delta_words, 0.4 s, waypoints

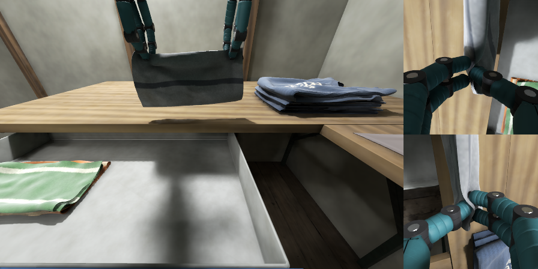R 70 -11 361, -3 96 29, 0 -29 96, 0, tips 0 -6 143, 12 7 145, -12 8 145. L -127 -9 356, 4 95 30, 0 30 -96, 0, tips 0 8 143, 12 -8 145, -12 -8 145. Base. Head 0 30. Camera 979, 0 50 87, 100 0 0

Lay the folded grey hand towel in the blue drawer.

R left 41 down 33 near 54 tipaway 1t500510496i500492497m500491496 L left 41 down 34 near 55 tipaway 1t500490495i500508497m500508497 E500501
